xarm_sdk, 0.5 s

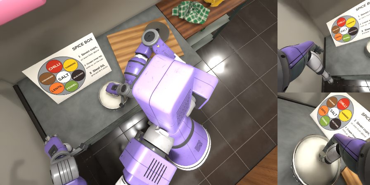R 407 -17 70, 0 1 -100, 99 12 0, 6, tips 15 32 125, 15 62 126, 6 45 63, -10 43 57. L 391 317 325, 0 0 -100, -100 0 0, 96, tips 15 12 123, 21 -106 124, 4 -106 125, -13 -107 122. Base. Camera 180 131 1060, 9 -24 -97, -84 -54 5
right.set_servo_cartesian([406.9, -17.1, 70.4, -180.0, -0.5, 97.0])
right.set_gripper_position(57)
right.move_thumb(15.3, 32.0, 124.7)
right.move_index(15.3, 61.7, 125.5)
right.move_middle(6.5, 45.1, 63.4)
right.move_ring(-10.2, 43.0, 56.7)
left.set_servo_cartesian([391.1, 316.9, 325.1, 180.0, 0.0, -90.0])
left.set_gripper_position(850)
left.move_thumb(15.0, 12.0, 123.1)
left.move_index(21.1, -105.7, 124.2)
left.move_middle(4.0, -106.2, 125.3)
left.move_ring(-12.6, -106.9, 121.5)
base.move(0.0, 0.0, 0.0)

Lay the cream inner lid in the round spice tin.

right.set_servo_cartesian([406.6, -16.0, 65.8, -180.0, -0.5, 96.9])
right.set_gripper_position(0)
right.move_thumb(16.1, 41.0, 122.1)
right.move_index(16.8, 52.0, 122.7)
right.move_middle(6.5, 45.1, 63.3)
right.move_ring(-10.2, 43.1, 57.0)
left.set_servo_cartesian([391.1, 317.0, 325.1, 180.0, 0.0, -90.0])
